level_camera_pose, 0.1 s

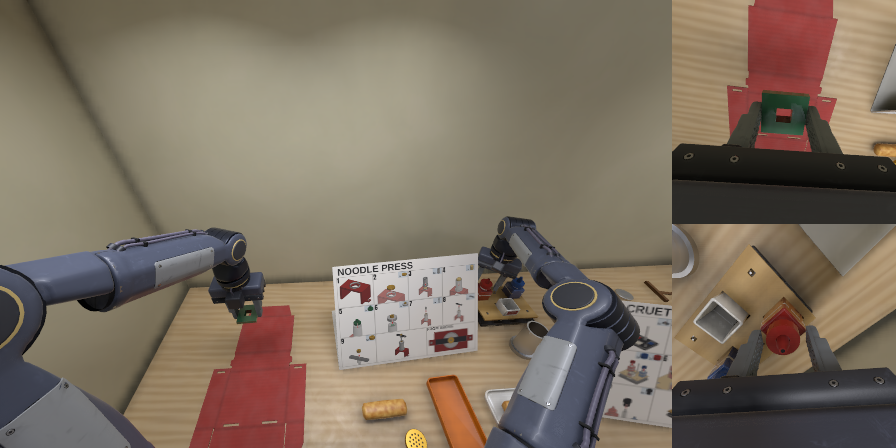R 502 636 528, 0 100 -1, -82 0 57, 47. L -225 545 358, 0 100 0, 100 0 10, 47. Base. Camera 744, 0 60 80, 100 0 0
R625659382500600499418500557047 L444636339500600500600500510047 B500500500

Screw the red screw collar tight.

R625659382500600499419500558009 L444636339500600500600500510038
